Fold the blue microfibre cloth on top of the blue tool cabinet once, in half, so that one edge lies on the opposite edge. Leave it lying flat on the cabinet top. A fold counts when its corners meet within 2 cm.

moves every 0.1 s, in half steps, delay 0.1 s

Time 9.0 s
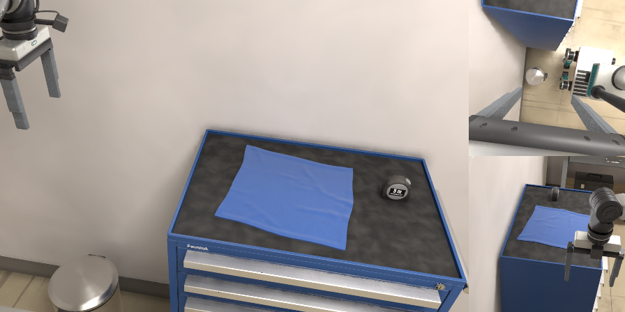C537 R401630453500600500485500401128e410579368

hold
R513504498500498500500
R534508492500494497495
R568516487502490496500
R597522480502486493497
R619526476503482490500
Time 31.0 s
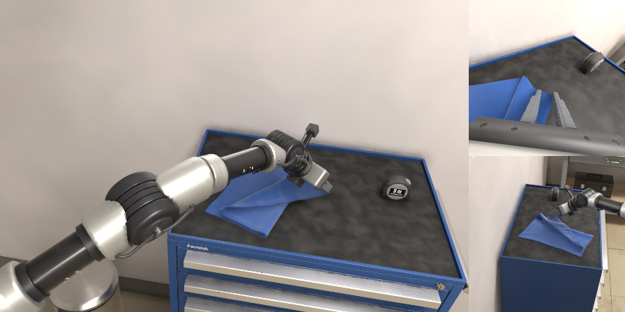C537 R574687468552572545566500425029e471627377

R500516500
R500518500
R500500500
hold
hold
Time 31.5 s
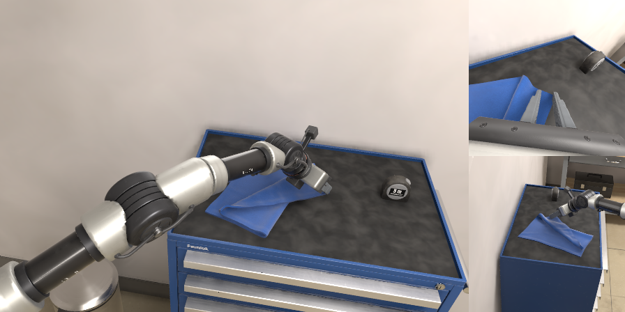C537 R574688468553572545566500424029e471627377

hold
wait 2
R497504502
R496506505500500500490
R493506508500500500490
R492506509501500502490
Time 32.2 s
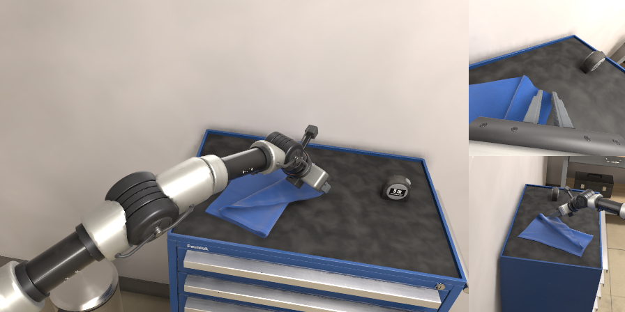C537 R573688468553572545566500424019e471627378

R492506509
R492506509501500502494
R492506509
R492506509498500501495
R492506509
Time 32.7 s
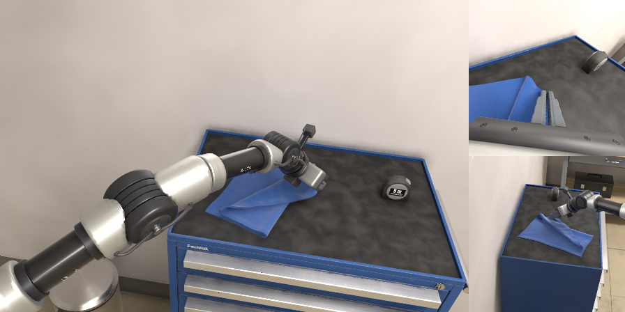C537 R572688469553572546565500424003e470626378

R492506509
hold
hold
hold
hold
R492488496496498498500
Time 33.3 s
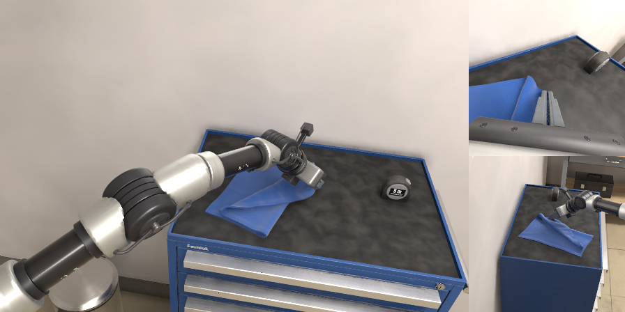C537 R571688470553572545565500424003e469626379

R484470489494494495500
R471442484490490490500
R458420481488488487500
R447410489484486485500
R440412500482484483500
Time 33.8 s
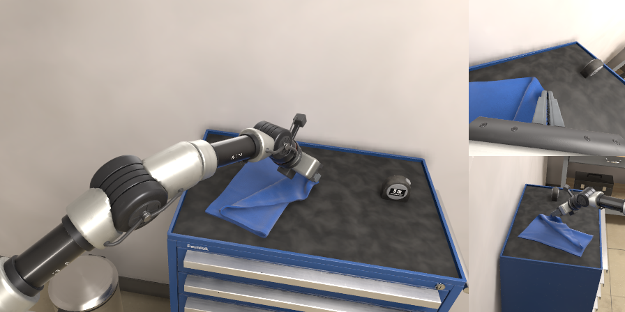C537 R567679468554571545569492428003e466618376

R437420519480484483500
R436430535481484482500
R435442556481484482500
R436456568481484482500
R440470580481484482500
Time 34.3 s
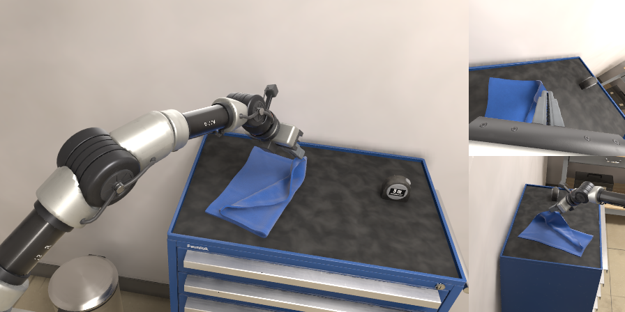C537 R554664474558570542574475438003e456606377

R440482587482484483500
R446492588482484483500
R450496584485486484500
R461504571486488485500
R470508557489490488500
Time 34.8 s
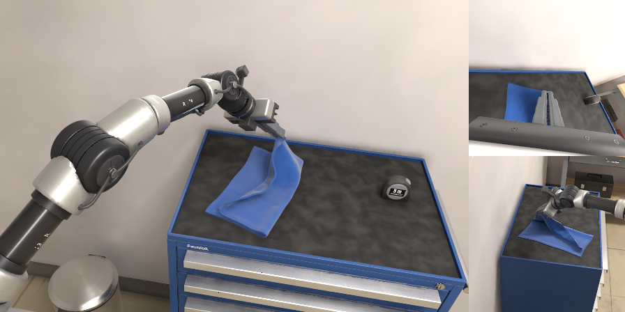C537 R543661490562568540577460450003e449610388

R481506534
R490504517496496495500
hold
hold
hold
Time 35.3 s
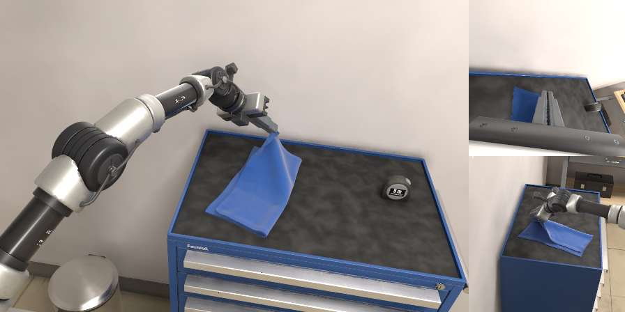C537 R539662496563567539576454455003e447614394

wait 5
R488514514495496496500
R477532527491492492500
R467560537489490488500
R467578537490490490500
R474582529494494492500
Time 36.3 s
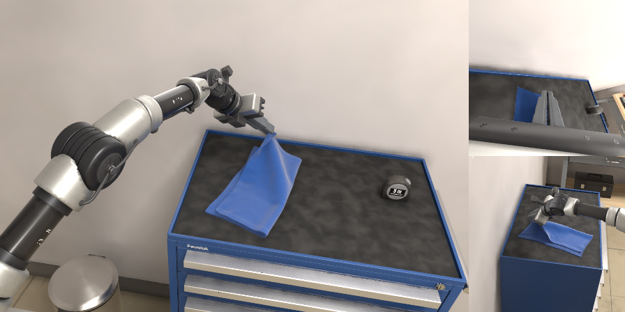C537 R537666499564566539576451459003e445615396

R481574522
R487558512
R492544509
R495530504
R497522502
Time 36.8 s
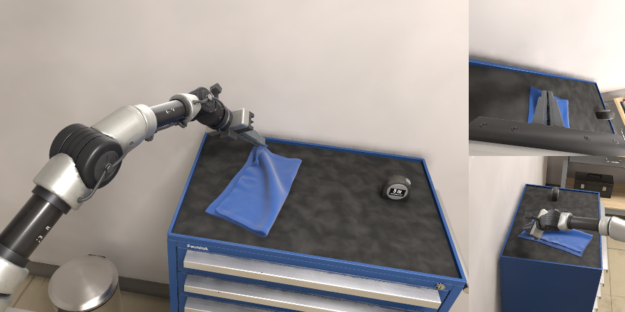C537 R533680504565565539576447462003e443619401

R498516501
hold
R500508500
hold
R500504500
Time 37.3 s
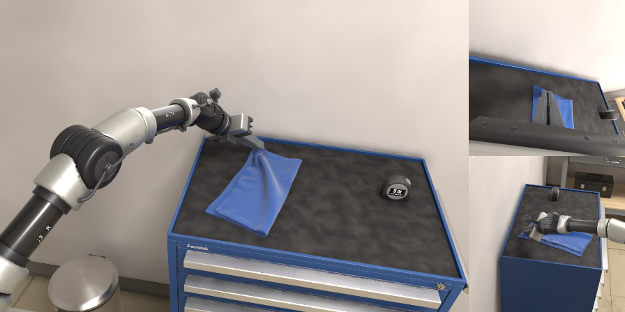C537 R532683504565565539576447462003e442620401

hold
hold
hold
R506500508
R511500514
R516500521
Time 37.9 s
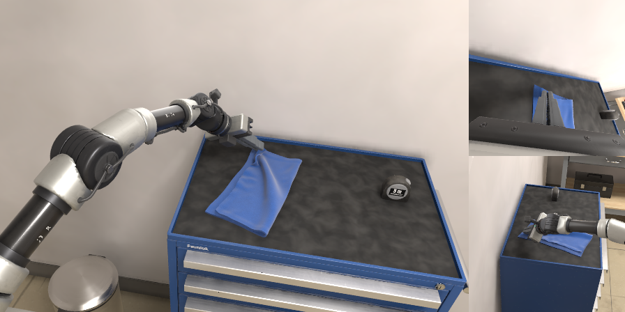C537 R533683504565565539576447462003e442620402

R516500521
hold
R506500508
hold
hold
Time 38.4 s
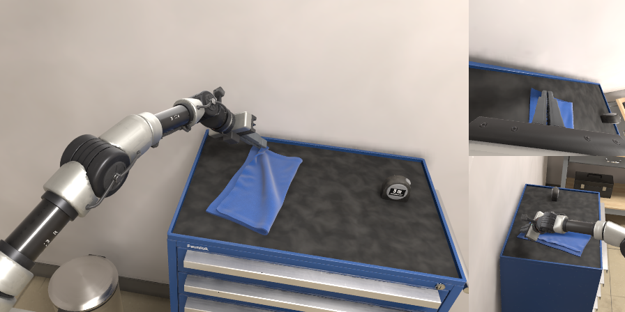C537 R535684507565565539576447462003e445627404

hold
R500500500500500500523
hold
hold
hold
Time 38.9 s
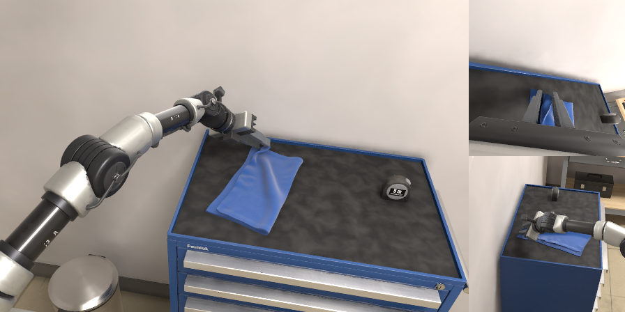C537 R535684508565565539576447462026e445627404

R498498501
R489488506
R478474511500500500504
R469454515
R464438515498500501500
R464430502495496504500
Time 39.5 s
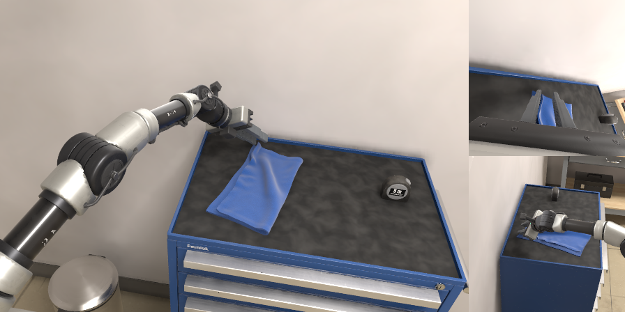C537 R532679509565565539576447462030e443626404

R465432483492494509506
R469454451485488516500
R470478425477484522505
R466498408473480527500
R463506400471478529504
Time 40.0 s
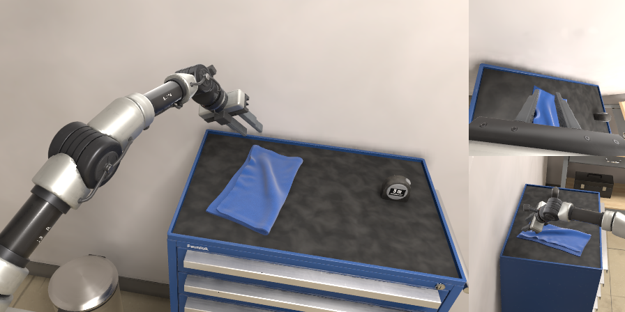C537 R525669502557573537582451471041e443617400

R462508399471476529500
R462508396471476529504
R462508396470476530500
R464508395470478530505
R463506393470478530500
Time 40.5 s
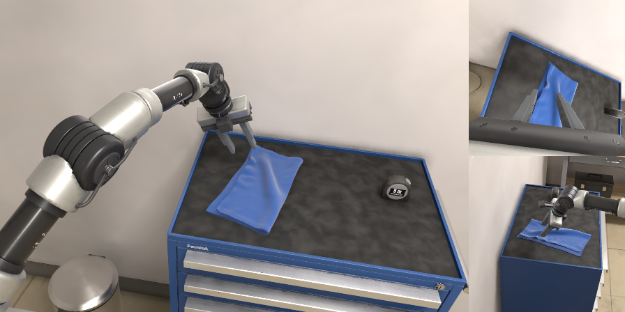C537 R518670482536589528593464494054e447606387

R463508393468478531504
R463506393468478531500
R463506393468478531505
R464506392470478530500
R466508393471478529500
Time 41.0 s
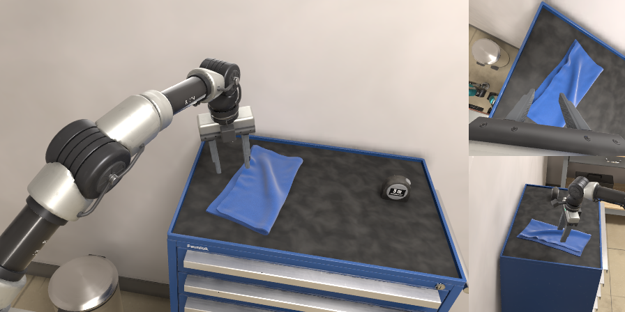C537 R511672461514598513598484514063e452603379

R471522404476482525500
R476538421483488518500e517492465
R482550439490494510500
R487552455
R490546470
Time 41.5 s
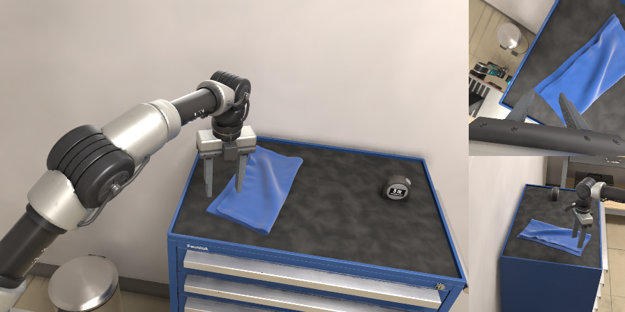C537 R505677444500600501597500525063e455601372

R494536479
R498524487
hold
hold
hold
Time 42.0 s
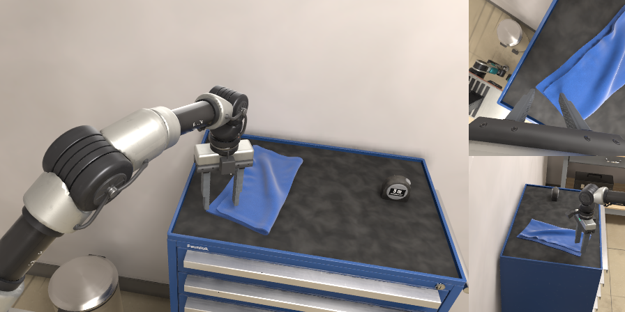C537 R504683440500600500597500525063e455599369

hold
R500502500498500501473
R501506502
R500512503500500503500
R500514503500500503500
R500516503499500506500
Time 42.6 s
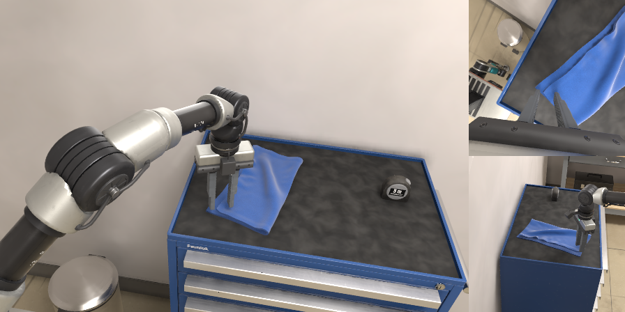C537 R504684441499600500597501525036e455600369

R500516503
R501516502
R501514502
R500514500
R500516500
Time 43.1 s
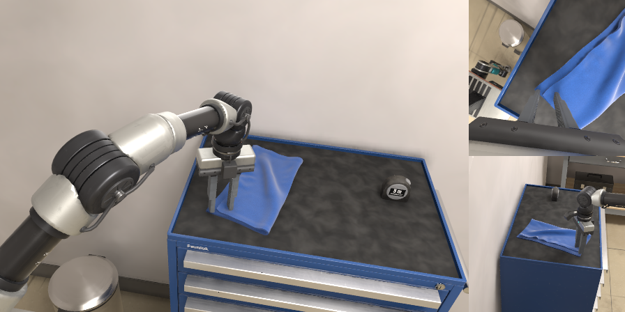C537 R505687441497600499597503525036e457602370

R500516500
R500516500
R500518500
R500498500
R500498500
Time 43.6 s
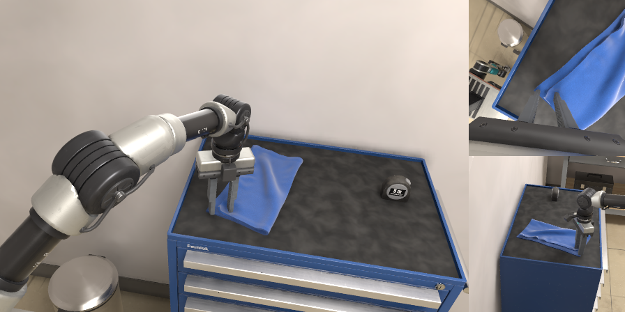C537 R505689441498600500597502525036e457602370

hold
hold
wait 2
R503502500
R507504502498500501493
R510504503
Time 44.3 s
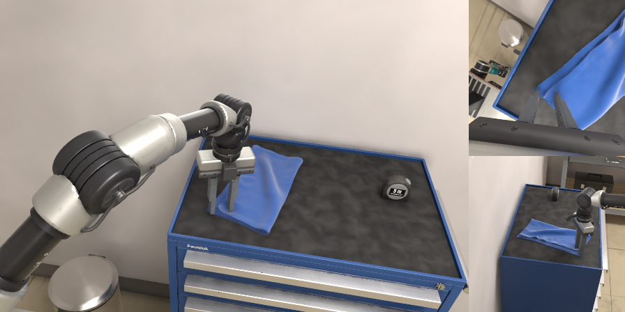C537 R505689441497600499597503525036e457603370

R512504503500500500487
R512502503
R511502502500500500490
R512502503500500500490
R511502502500498500496
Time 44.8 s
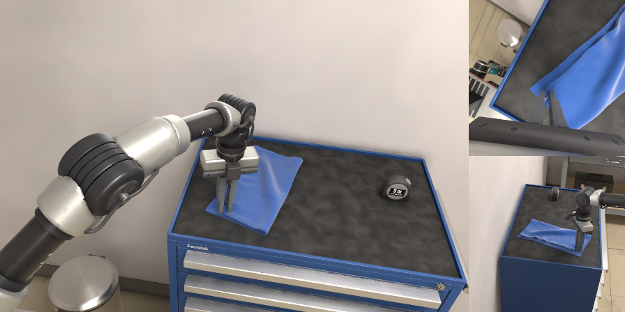C537 R507689442497600499597503525011e458604372

R511504502
R511504502500500500495
hold
R507502502
hold
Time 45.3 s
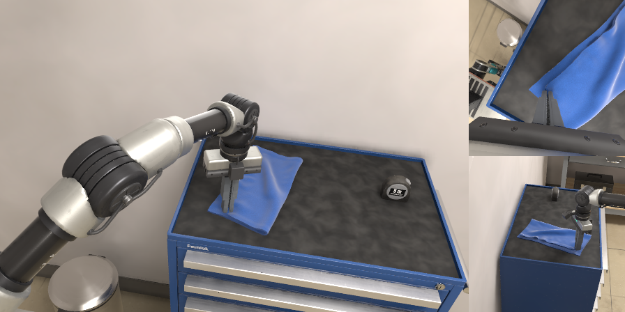C537 R509689442497600499597503525002e459606372

hold
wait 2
R500496500
R499486498
R497474500
R493466500
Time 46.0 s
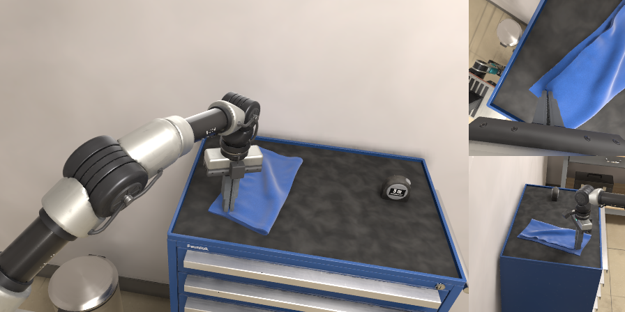C537 R509688442497600499597503525002e459606373

R482472503
R472488503
R474506502
R481518502
R491518502
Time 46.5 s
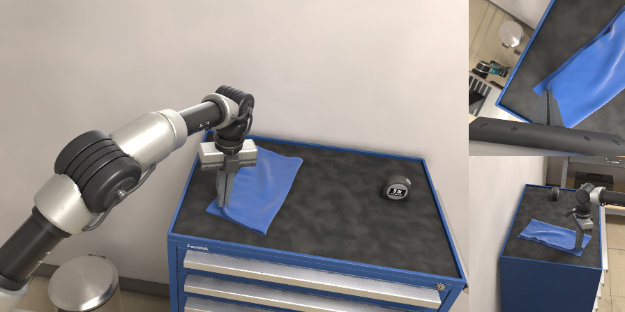C537 R505685442497600499597503525002e457604372

R494516502
hold
hold
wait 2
R493500500
R488500501
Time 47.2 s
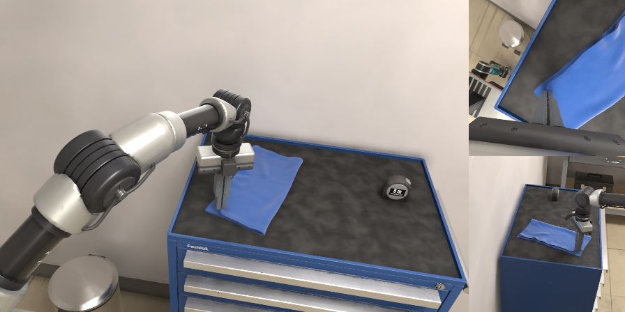C537 R504687443497600499597503525002e457603372

R488500501
hold
hold
hold
R498500501500500500525
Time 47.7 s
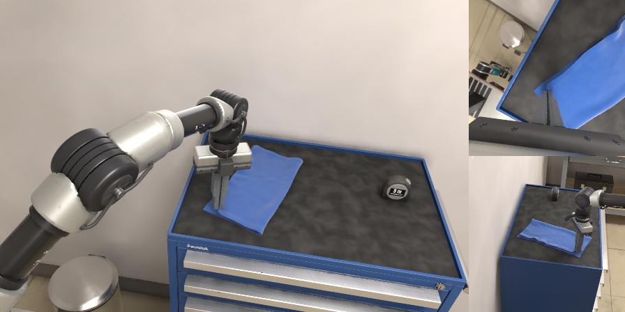C537 R503687443497600499597503525002e456602372

R497498500500500500528
R490488497
R484472495500500500510
R475450493
R470432493500500500518
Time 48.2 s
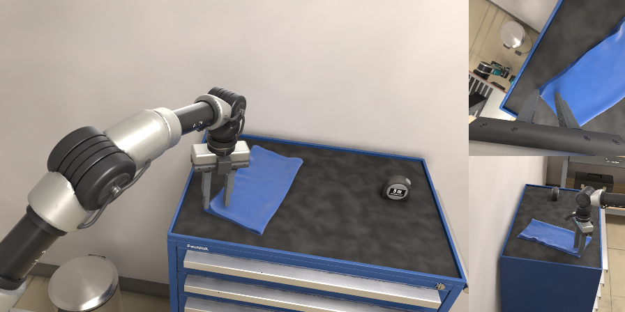C537 R501685443497600499597503525040e455601371

R462418489
R452408486498498501531
R438406481
R423410477498500501535
R417418472
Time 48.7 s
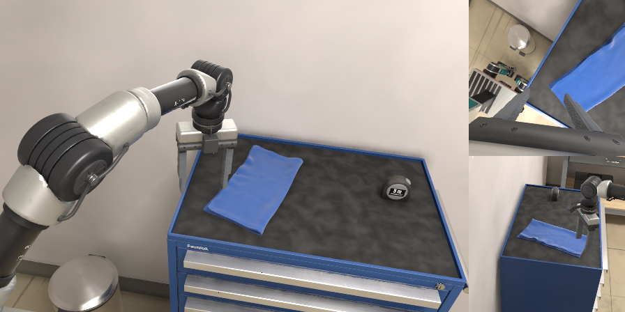C537 R492668440497600499596503526100e448594367

R417426472500500500517
R431440477
R445452483
R467470489
R484486495
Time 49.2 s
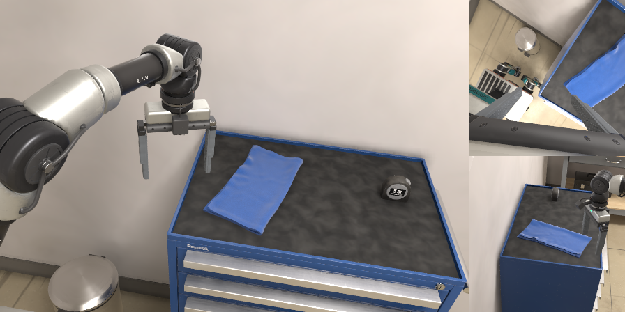C537 R478655435497600499597503526128e437584360

hold
hold
hold
hold
R500500500
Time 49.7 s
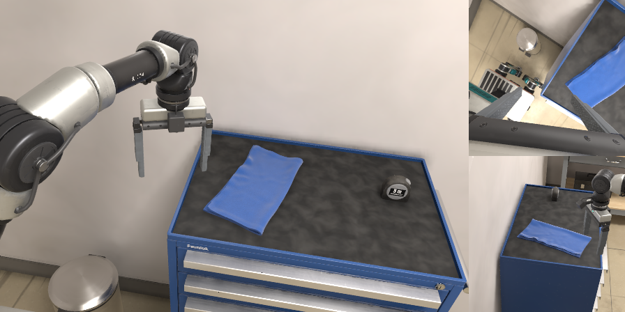C537 R476654435497600499597503526128e435583359

hold
hold
hold
hold
hold
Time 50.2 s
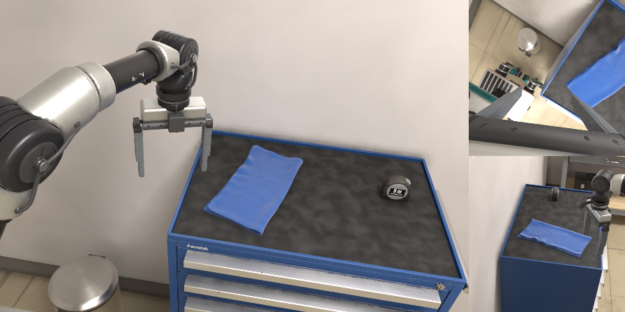C537 R476654435497600499597503526128e435583359

done
